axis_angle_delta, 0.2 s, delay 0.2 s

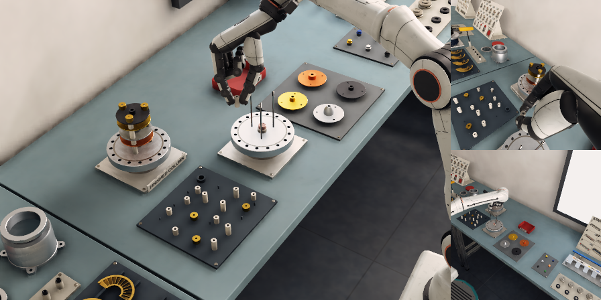R 638 -60 187, -18 37 -91, 89 45 1, 0, tips 22 50 176, 23 78 178, 9 64 90, -14 60 80, -31 59 73. Base. Camera 3 968 1079, 41 -63 -66, -86 -51 -5

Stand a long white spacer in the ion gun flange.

position: 0.3 -6.0 1.7; rotation: 0.04 0.09 1.00 11.4; gripper: 0.0; thumb: 0.1 0.9 -0.3; index: 0.1 -0.9 -0.3; middle: 0.0 0.0 0.0; ring: 0.0 0.1 -0.1; little: 0.0 0.0 0.1
base: 0.0 0.0 0.0
